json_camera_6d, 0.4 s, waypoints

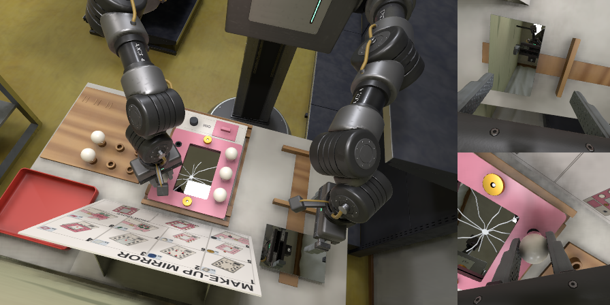R -181 71 742, -10 47 88, -85 42 -32, 35. L 198 167 641, -11 47 88, 27 -84 48, 110. Base. Camera 767, 10 -47 -88
{"right": {"position": [-0.181, 0.071, 0.742], "rotation": [0.522, 0.774, -0.358, -0.848, 0.424, -0.319], "gripper": 0.035}, "left": {"position": [0.198, 0.167, 0.641], "rotation": [-0.958, -0.285, 0.036, 0.267, -0.836, 0.479], "gripper": 0.110}, "base": [0.000, 0.000, 0.000]}

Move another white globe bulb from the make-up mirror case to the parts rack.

{"right": {"position": [-0.214, 0.038, 0.710], "rotation": [0.522, 0.775, -0.357, -0.847, 0.423, -0.321], "gripper": 0.029}, "left": {"position": [0.198, 0.166, 0.641], "rotation": [-0.958, -0.285, 0.037, 0.267, -0.836, 0.480], "gripper": 0.110}, "base": [0.000, 0.000, 0.000]}
